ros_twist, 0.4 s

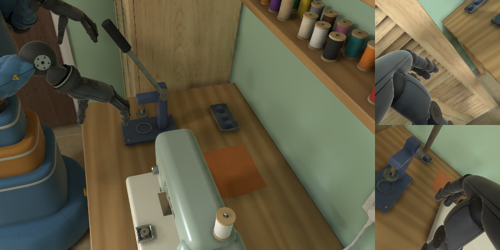R 408 -431 968, 0 0 -100, 100 -1 0, 91, tips 17 -8 123, 28 99 125, 6 101 125, -17 101 121. L 362 8 961, 0 0 -100, -100 0 0, 96, tips 17 13 122, 29 -106 123, 6 -107 125, -18 -107 121. Camera 424 -1078 1524, 23 69 -68, 96 -28 4

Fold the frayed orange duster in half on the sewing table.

right_twist: {linear: {x: 0.168, y: -0.103, z: -0.020}, angular: {x: -0.01, y: 0.00, z: -0.09}}
right_gripper: {position: 0.056}
right_thumb: {thumb_x: 0.001, thumb_y: 0.033, thumb_z: 0.000}
right_index: {index_x: -0.003, index_y: -0.033, index_z: 0.001}
right_middle: {middle_x: 0.000, middle_y: -0.033, middle_z: 0.000}
right_ring: {ring_x: 0.003, ring_y: -0.034, ring_z: 0.000}
left_twist: {linear: {x: -0.024, y: 0.177, z: 0.010}, angular: {x: 0.00, y: 0.00, z: 0.00}}
left_gripper: {position: 0.096}
left_thumb: {thumb_x: 0.000, thumb_y: 0.000, thumb_z: 0.000}
left_index: {index_x: 0.000, index_y: 0.000, index_z: 0.000}
left_middle: {middle_x: 0.000, middle_y: 0.000, middle_z: 0.000}
left_ring: {ring_x: 0.000, ring_y: 0.000, ring_z: 0.000}
